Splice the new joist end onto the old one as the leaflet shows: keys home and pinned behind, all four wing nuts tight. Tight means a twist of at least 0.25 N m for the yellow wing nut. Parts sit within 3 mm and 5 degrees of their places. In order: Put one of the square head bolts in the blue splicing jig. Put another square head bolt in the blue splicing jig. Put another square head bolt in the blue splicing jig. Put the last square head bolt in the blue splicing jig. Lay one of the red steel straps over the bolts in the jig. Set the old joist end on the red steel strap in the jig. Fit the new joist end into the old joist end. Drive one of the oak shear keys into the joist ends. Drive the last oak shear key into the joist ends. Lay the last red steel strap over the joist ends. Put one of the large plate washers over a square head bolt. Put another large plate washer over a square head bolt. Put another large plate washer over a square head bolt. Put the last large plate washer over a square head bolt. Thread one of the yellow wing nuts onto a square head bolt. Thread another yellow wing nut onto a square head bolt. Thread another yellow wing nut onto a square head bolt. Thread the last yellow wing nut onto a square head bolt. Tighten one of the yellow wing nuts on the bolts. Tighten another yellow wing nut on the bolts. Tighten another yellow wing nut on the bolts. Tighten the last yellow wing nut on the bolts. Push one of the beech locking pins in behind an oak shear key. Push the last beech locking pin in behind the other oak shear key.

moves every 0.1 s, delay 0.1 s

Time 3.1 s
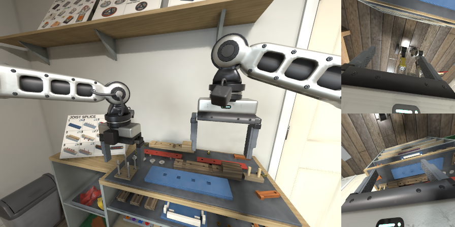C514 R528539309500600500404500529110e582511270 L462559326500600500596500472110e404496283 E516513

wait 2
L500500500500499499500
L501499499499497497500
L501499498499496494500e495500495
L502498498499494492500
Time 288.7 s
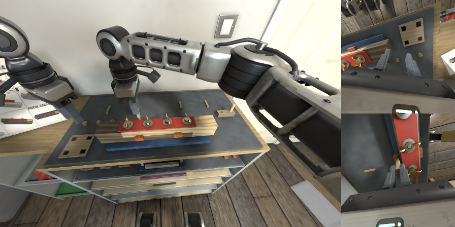C546 R467571324500600500508500400011e535523302 L423565308500600500409500542040e373518257 E500545

R502506500
R501506500
R501505500
R501505500
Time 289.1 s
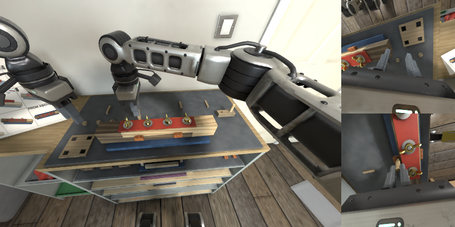C546 R467573323500600500508500400011e536525302 L423565308500600500409500542040e373518257 E500545

hold
hold
hold
R500505500500500501500
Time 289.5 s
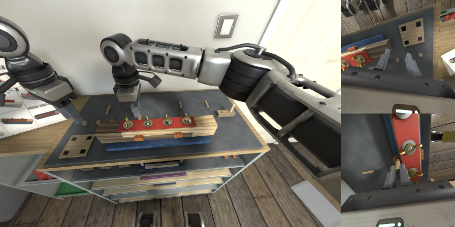C546 R468574323500600500508500400011e536525302 L423565308500600500409500542040e373518257 E500545

R499509500
R498510500500500502500
R498508500500500503500
R499505500
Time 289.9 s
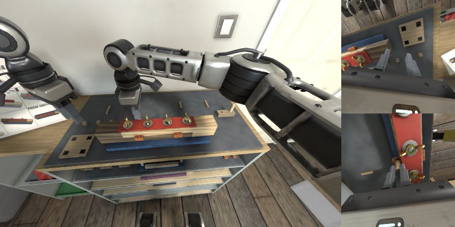C546 R467578323498600500508500400011e537527302 L423565308500600500409500542040e373518257 E500545

R499502500
hold
hold
R499502500500499501514
R499502500500499501513
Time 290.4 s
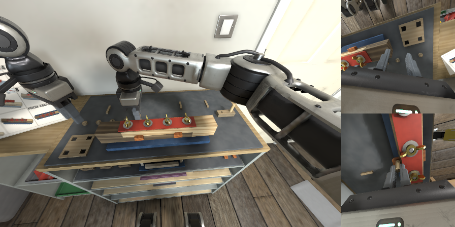C545 R467578323497600500508500400011e538528303 L423565308500600500409500542040e373518257 E500545

hold
hold
hold
hold
R500486500
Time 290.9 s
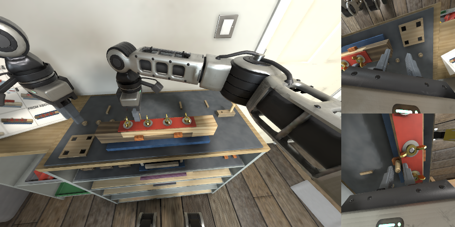C546 R467579323496600500509500400024e538529302 L423565308500600500409500542040e373518257 E500545

R502471500
R512460503e508476501
R526458507500500499504
R544473513
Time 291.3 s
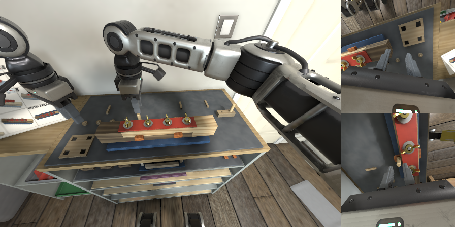C545 R471566324496600500509501400024e540523303 L423565308500600500409500542040e374519257 E500545

R558493517
R565506518
R565511517e556507496
R565512516500500499500
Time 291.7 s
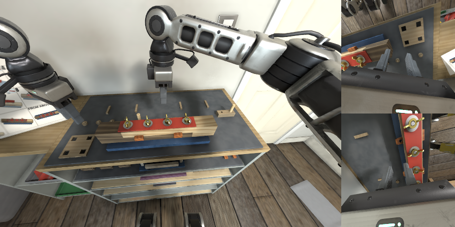C546 R495563331497600500509501400028e559522303 L423565308500600500409500542040e373518257 E500545

R566511514
R566509513499501498500
R566507513
R566506515500500499500e541503480
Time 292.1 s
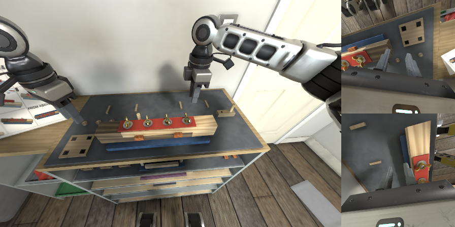C546 R524567337498600500508500400028e582525298 L423565308500600500409500542040e373518257 E500545

R567507516e537500479
R566508517500500499500
R563508517
R559510517500500499500
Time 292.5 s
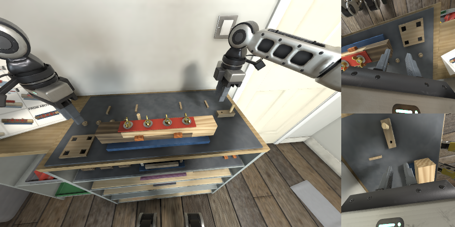C546 R552571344499600500508500400028e597526290 L423565308500600500409500542040e373519257 E500545

R553513516
R536518510500500499500
R517520503
R504514500
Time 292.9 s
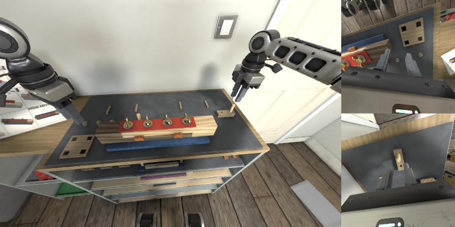C546 R571577349499600500508500400028e603529285 L423565308500600500409500542040e373519257 E500545

hold
R500500500
hold
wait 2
R501508498
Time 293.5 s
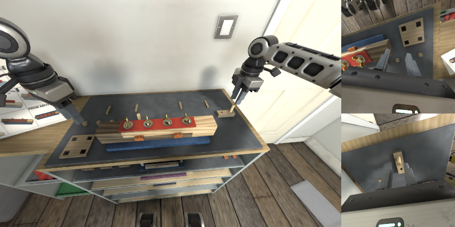C546 R572580349500600500508500400028e604531284 L423565308500600500409500542040e373519257 E500545

R503517497
R502522498
R500519500
R500512500501500499500
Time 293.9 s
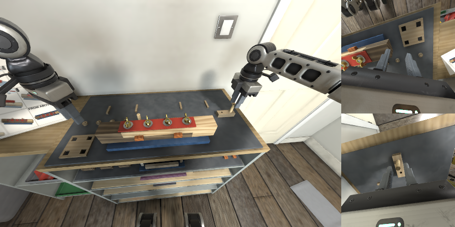C546 R573586348500600500508500400028e605533283 L423565308500600500409500542040e373519257 E500545

hold
R500500500500500500500
hold
R500500500500500500472
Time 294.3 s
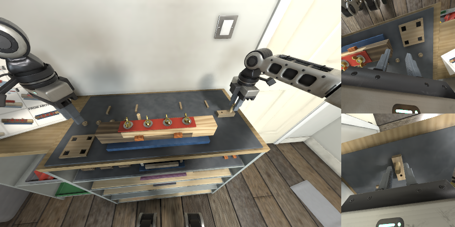C545 R573589348501600501508500400028e605534283 L423565308500600500409500542040e373519257 E500545

hold
hold
hold
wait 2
R500491500
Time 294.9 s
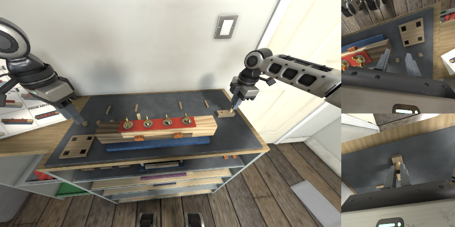C546 R573589348501600501508501400011e605534283 L423565308500600500409500542040e373519257 E500545

R500481500e501489500
R499476500
R499478500
R499486500
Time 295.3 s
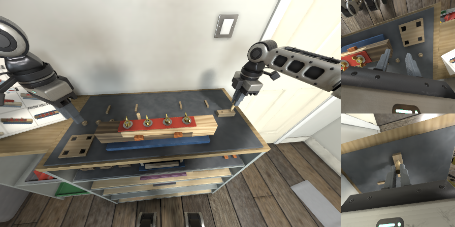C546 R573581348501600501508501400011e605530283 L423564308500600500409500542040e373518257 E500545

hold
hold
hold
R496491499
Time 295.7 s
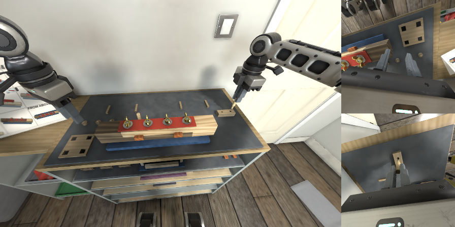C546 R573578348501600501508500400011e605529283 L423564308500600500409500542040e373518257 E500545

R489481497
R473478494
R458483490
R449489488
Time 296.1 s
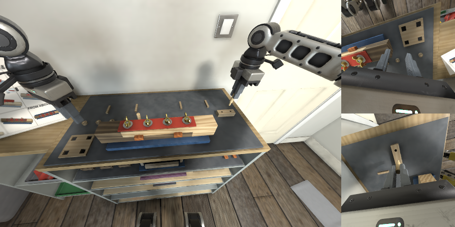C545 R564571346500600501508501400011e603527285 L423564308500600500409500542040e373518257 E500545

R445493487499500500500e479495516
R442495485e474493518
R441495483
R440494482500500500500
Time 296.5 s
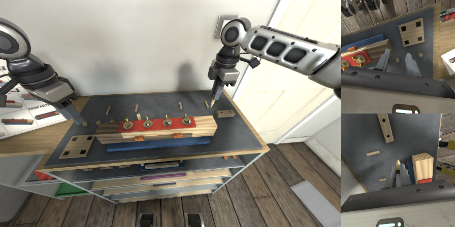C545 R540568340501600500508500400011e594525292 L423565308500600500409500542040e373518257 E500545

R440492483
R443496484
R448499487500500500500
R458504488e470498509
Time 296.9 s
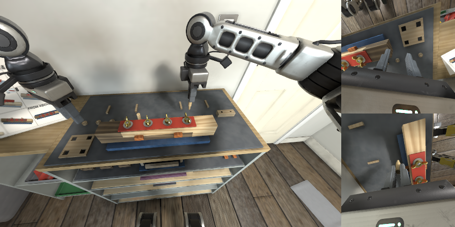C546 R515566333501600500508500400011e579524299 L423565308500600500409500542040e373518257 E500545

R470507488500500500500e480499505
R485511489
R496513491 L500500500
R501509494
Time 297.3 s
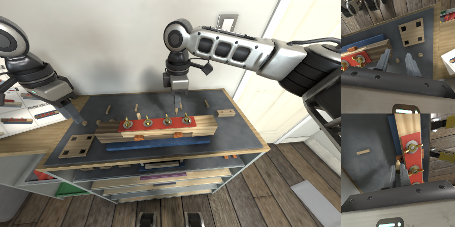C546 R504569328502600500508500400011e570524302 L423565308500600500409500542040e373518257 E500545

hold
hold
hold
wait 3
R500503499
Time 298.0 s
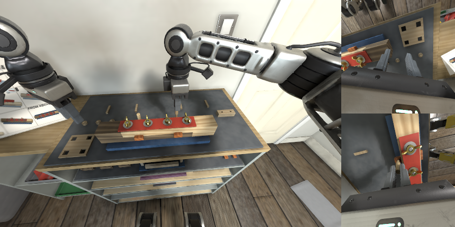C546 R505571327502600500508500400011e571525302 L423565308500600500409500542040e373518257 E500545

R499505498
R499507498
R499507498
R500507499
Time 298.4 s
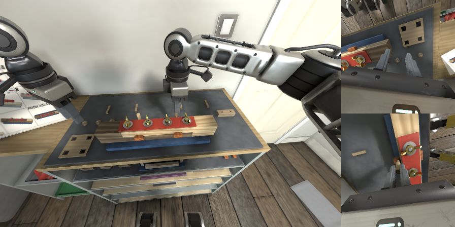C546 R504573327502600500508500400011e571526302 L423565308500600500409500542040e373518257 E500545

R501506499
hold
R501501500
hold
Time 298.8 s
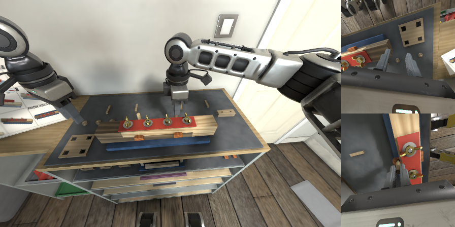C545 R505575326501600500508500400011e571527302 L423565308500600500409500542040e373518257 E500545

hold
R501504500
R500507500
R500508500
R500508499499500500500
hold
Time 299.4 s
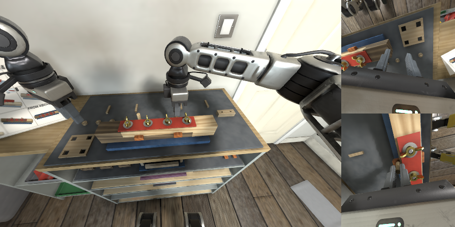C546 R504577326501600500508500400011e571528302 L423565308500600500409500542040e373518257 E500545

R500502500
hold
hold
R500500500500500500515
R500500500500500500513
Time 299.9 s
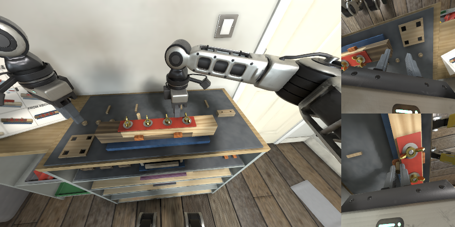C545 R504578326501600499508499400011e571529302 L423565308500600500409500542040e373518257 E500545

hold
hold
hold
hold
R500488500
